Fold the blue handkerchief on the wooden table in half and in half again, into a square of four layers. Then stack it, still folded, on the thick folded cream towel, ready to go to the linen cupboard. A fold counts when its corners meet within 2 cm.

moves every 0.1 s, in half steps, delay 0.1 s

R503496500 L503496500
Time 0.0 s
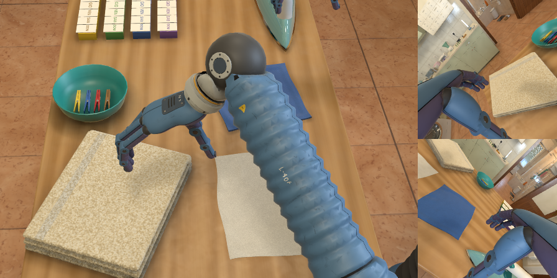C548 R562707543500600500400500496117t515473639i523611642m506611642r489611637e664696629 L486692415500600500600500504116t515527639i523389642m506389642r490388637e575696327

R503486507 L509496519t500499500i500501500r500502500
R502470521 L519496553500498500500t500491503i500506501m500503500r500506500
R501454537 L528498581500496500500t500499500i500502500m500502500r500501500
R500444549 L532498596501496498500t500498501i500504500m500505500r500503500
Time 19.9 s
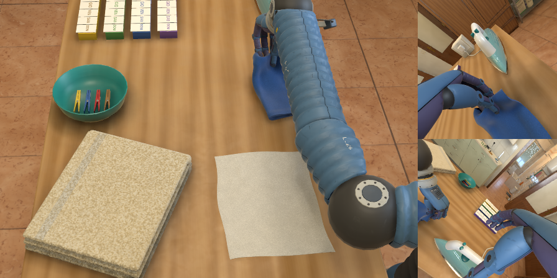C548 R561674573500600500400500496117t515473639i523611642m506611642r489612637e686661631 L543729524498600506524506403004t514466644i522448642m506446642r489451638e564690373

L526486418534500507500t501485498i499508497m499505498
L529510420531500508500
L525528430524500505500r500501500
L519538442515502503500t502485498m500506498
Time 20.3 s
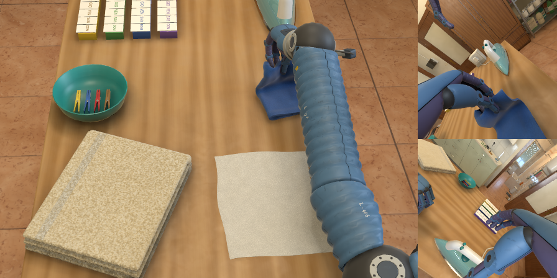C548 R561674573500600500400500496117t515473639i523611642m506611642r489612637e686661631 L547727511493596527524528407004t514465644i523448642m506446642r489451638e567699353

L513540458509502501500i499509497e521542453
L508538471504500501500r500501500e516532470
L505530482m500507498r500502500e509522487
L505518489498500499500
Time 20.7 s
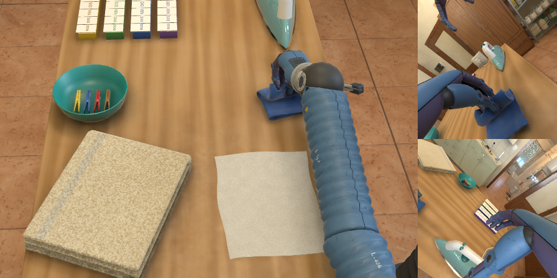C548 R561674573500600500400500495117t515473639i523611642m506611642r489612637e686660631 L550736502491594534522535409003t514465644i524448642m506446642r489452638e572709341

L505508493494500498500t501489499i498507497m500505498r500499500
L501500496492500497500t501498500i499502499m500503499r500496500
L502498497490500497500t500507500i499496500m500498499r500491500
L502498497490500497500t500504500i500499500m500501499r500495500
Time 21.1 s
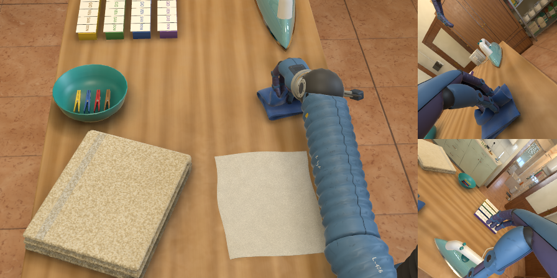C548 R561674573500600500400500495117t515473639i523611642m506611642r489612637e686660631 L550739500492595531523532408004t514466644i523448642m506446643r489452638e573709340

L502498497490500497500t500507500i500496500m500498499r500494500
L502498497490500497500t500505500i500498500m500499500r500498500
L502498497490500497500t500507500i500494500m500496500r500495500
L502496494487500498500t500502500i500497500m500498500r500498500
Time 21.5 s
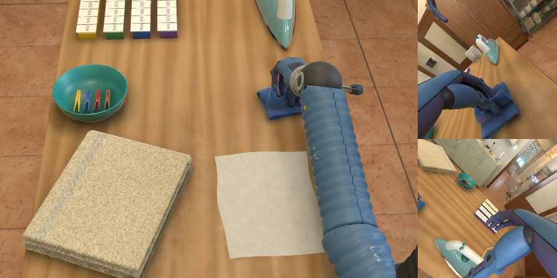C548 R561674573500600500400500496117t515473639i523611642m506611642r489612637e686660631 L551739499494597523523524406013t515472644i523444642m506444642r489444638e571704343

L503496495483500496500t500504500i500494500m499495500r500495500
L502494497482500495500t500502500r500498500
L502494497481500496500t500506500i499493500m499494500r500495500
L502494497481500496500t500503500i500496501m500497500r500498500
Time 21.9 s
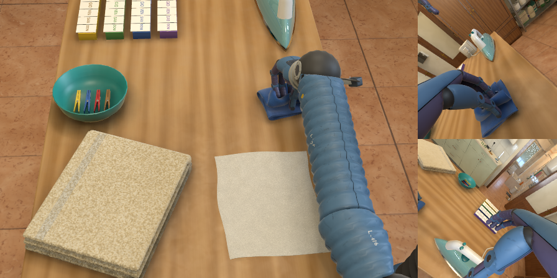C548 R561674573500600500400500496117t515473639i523611642m506611642r489612637e686660631 L551739498498599511524512404022t515475644i523438642m505439642r489440637e568698348

L503496495481500496500t500506500i500494501m500494500r500495500
L502494494483500496500t500503500e490468527
L503494492486500495500t500506500i500493500m501493500r500494500
L503494492490500497500t500503500i500497500m501497500r500497500
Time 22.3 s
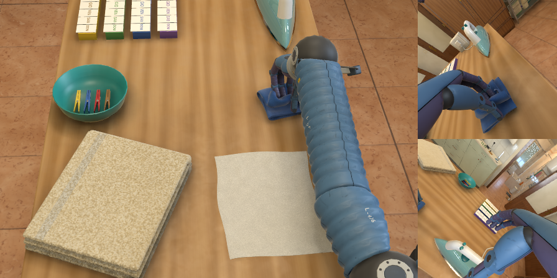C548 R561674573500600500400500495117t515473639i523611642m506611642r489612637e686661631 L551739497500600500524500403033t515481644i523433643m505433642r489436637e567692351

L504494491490500497500t500506500i500495500m501495500r500495500
L504492488491500499500t500504500i500497500
L508486474t500506500i500494499m500494500r500494500
L511478464497500500500t500503500i500497499m500497500r500497500
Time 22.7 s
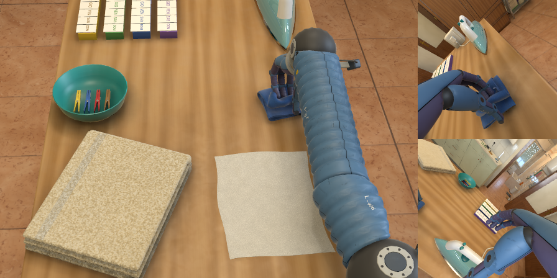C548 R561674573500600500400500496117t515473639i523611642m506611642r489612637e686661631 L552738495502600493524492403045t515486644i523427643m506427642r489430637e566688353

L508462471496500499500t500506499i500495499m500494499r500495500
L505452486494500498500i500499500m500499500r500496500
L504464498494500498500
L503484500i500502501m500502501
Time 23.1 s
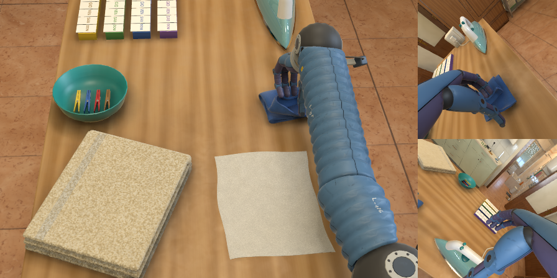C548 R561674573500600500400500496117t515473639i523611642m506611642r489612637e686661631 L553731490503599490524489403056t515492644i523422642m506421641r489425638e567684350

hold
hold
hold
hold
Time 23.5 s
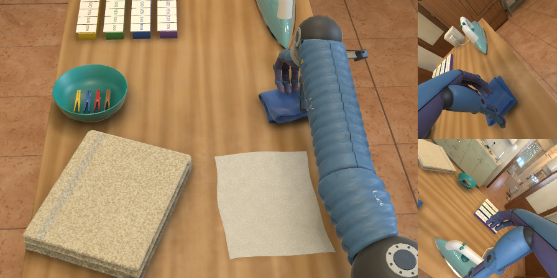C548 R561674573500600500400500495117t515473639i523611642m506611642r489612637e686661631 L553730490503599488524488404054t515492644i523424642m506423642r489423638e567683351

L493498520496500499500t500499500i500503500m500503500r500502500
L486500544491502499500t500496501m500502500r500504500e488488565
L482502561490502497500t500499500i500502500r500501500e486484588
L479506561490502497500m500501500r500502500
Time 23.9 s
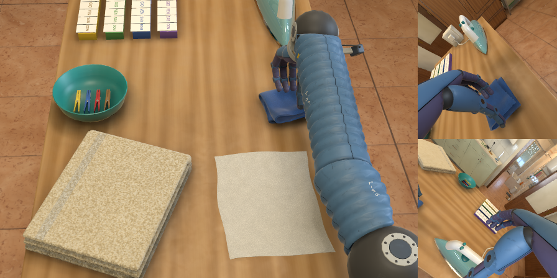C548 R561674573500600500400500496117t515473639i523611642m506611642r489612637e686661631 L552730494504599485523484404051t515491644i523426642m506425642r489425638e565682357

L483518549490502497500t500495501i500504499m500503499
L487524535491502499500t500499500i500502500m500502500
L495516518t500496501i500503500m500501500
Lt500501499i500499500m500501500
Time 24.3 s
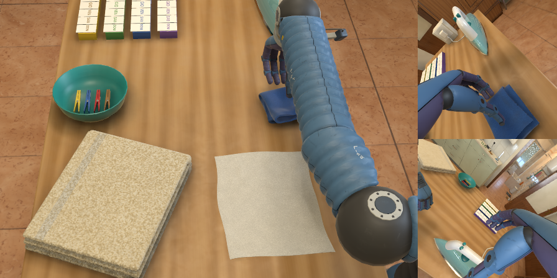C548 R561674573500600500400500495117t515473639i523611642m506611642r489612637e686661631 L548735505506597477521476405046t515488645i523429642m506427642r489427638e564681373

hold
hold
R501496498 Lt500501500
L503500500499498502500
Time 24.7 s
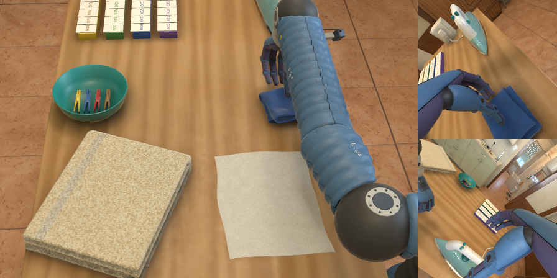C548 R561674573500600500400500496117t515473639i523611642m506611642r489612637e686661631 L547735505506597477521476405045t515488644i523428642m506428642r489427638e564681373

L502504501
L502506501500498500500
L503508500500498500500
L503508500
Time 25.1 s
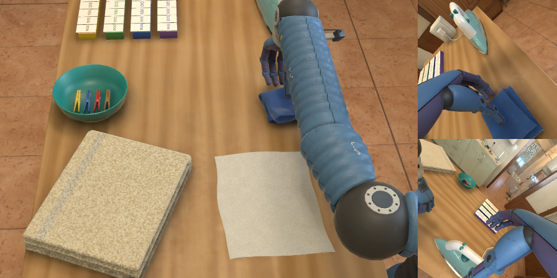C548 R561674573500600500400500496117t515473639i523611642m506611642r489612637e686661631 L547736506506597476523476406047t515489644i523428642m506428642r489427638e564682373

L503508500
L501508498
L501508498
L501508498
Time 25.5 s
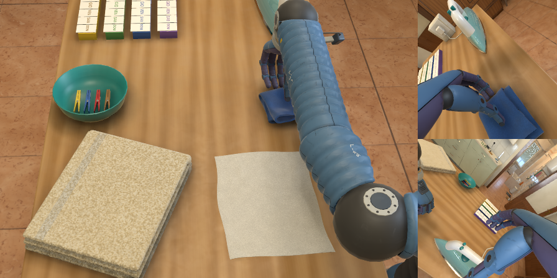C548 R561674573500600500400500495117t515473639i523611642m506611642r489612637e686661631 L547739506506597476523476406047t515489644i523428642m506428642r489427638e564683374

L504508498
L502508497
L501508498
L501508498
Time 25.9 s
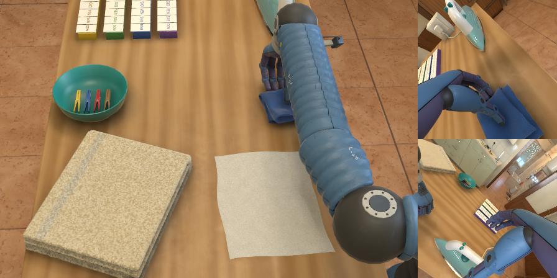C548 R561674573500600500400500495117t515473639i523611642m506611642r489612637e686661631 L547741506506597476523475406047t515489644i523428642m506428642r489427638e564685374

L503508500
L502496497
L502494497
Li501499501
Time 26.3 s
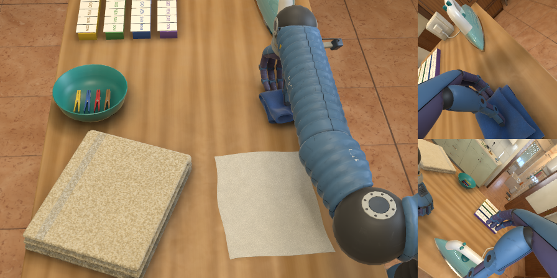C548 R561674573500600500400500496117t515473639i523611642m506611642r489612637e686661631 L547742506506597476523476406047t515490644i523429641m506429642r489427638e564685374

Lt500499500
hold
hold
L502498497t500497500i500503500m500502500r500503500
L502500494496500499500t500495501m500501500r500506500
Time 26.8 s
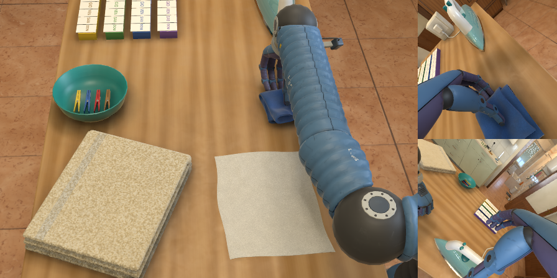C548 R561674573500600500400500495117t515473639i523611642m506611642r489612637e686661631 L547742506506597476523476406046t515489644i523428642m506429642r489427638e564685374

L503502492491500499500t500489501i499506498m500503499r500506500
L503502492490500497500t501482501i499509498m500505499r500505500
L503500492488500496500r500503500
L502500494488500496500t501485501i499507499m500505500r500504500
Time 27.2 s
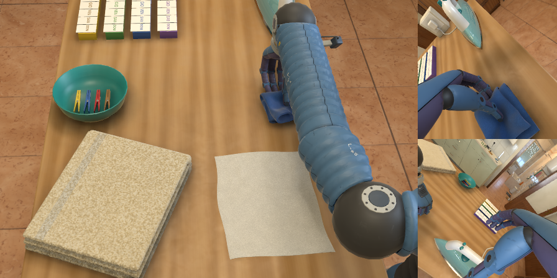C548 R561674573500600500400500495117t515473639i523611642m506611642r489612637e686661631 L548742504507595469522468408028t515478645i522437640m506434641r489434638e564683376

L503500495490500497500t501486500i499506499m500506500r500506500
L503502495490500497500i500506499r500506500
L503502495490500497500t501488499i500506499m500504499
L502502494487500498500t501487499i500506499m500504499r500504500
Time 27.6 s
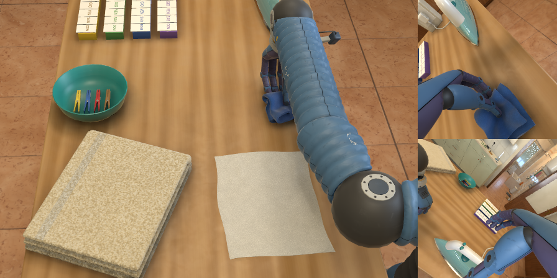C548 R561674573500600500400500496117t515473639i523611642m506611642r489612637e686661631 L548742503509592462522461411018t515473645i522441640m506439641r489440638e564681380

L503502492488500499500t501487499i499506499m500504499r500504500
L505500493490500497500t501487500i499507499m500505500r500504500
L503502492492500497500t501487500i499508499r500504500
Lt501486499m500505499
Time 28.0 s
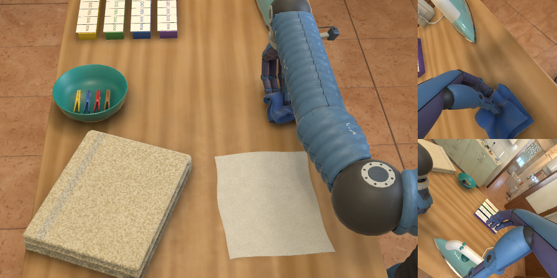C548 R561674573500600500400500496117t515473639i523611642m506611642r489612637e685661631 L548742502511589456521454414015t515471645i522443641m506441641r489444638e564680383

hold
Lr500502499
Lt501485499i499508497m499505499r500503499
L502500497
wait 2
L503472492t501484499
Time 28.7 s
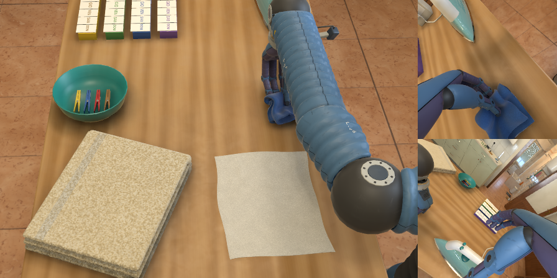C548 R561674573500600500400500495117t515473639i523611642m506611642r489612637e685661631 L548742502511589455521454414014t515472644i522444641m506443641r489446638e564680383

L505448486
L507428480497500500500
L505422476496498499500m500505499e502460497
L489414470498492499500i499508498e503456490
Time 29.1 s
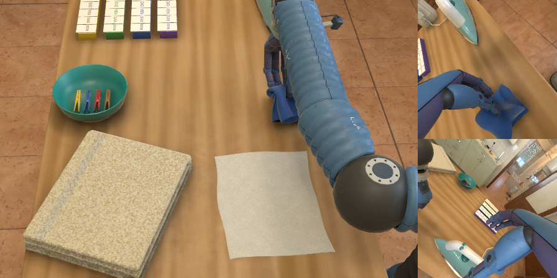C548 R561674573500600500400500495117t515473639i523611642m506611642r489612637e686661631 L549731499511588454521453414014t515472644i522444641m505443641r489446638e564676381

L472410460500484500500e503454478
L451418448500480500500r500502500e504460473
L437428441498478499500t501484499i499509497r500503500
L426456431498474499500m500505498
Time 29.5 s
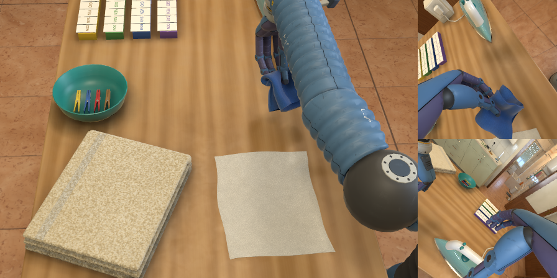C548 R561674573500600500400500496117t515473639i523611642m506611642r489612637e686661631 L540713489517588456532453418013t514471644i522444642m506443642r489447638e565664373

L425484422500472500500
L422496416500470500500e504500453
L426496414500470500500
L429496413499472502500
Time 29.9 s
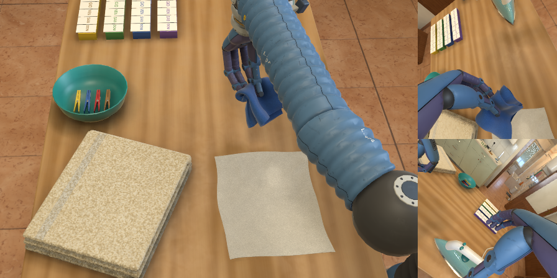C548 R561674573500600500400500495117t515473639i523611642m506611642r489612637e686661631 L524711472527588461549452427013t513471644i523444642m506443642r489447639e566663361

L430498412499474502500
L429498410499474502500
L429500410500474500500e505502469
L429500410500474500500
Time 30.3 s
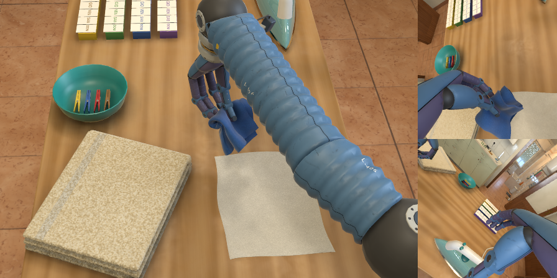C548 R561674573500600500400500496117t515473639i523611642m506611642r489612637e686661631 L509712454534588466562452437013t513471644i523445642m506443642r489447639e568664351

L426498414499474502500
L425500415499474502500
L423500419500474500500t503484499m500506498e502502494
L418502422500472500500
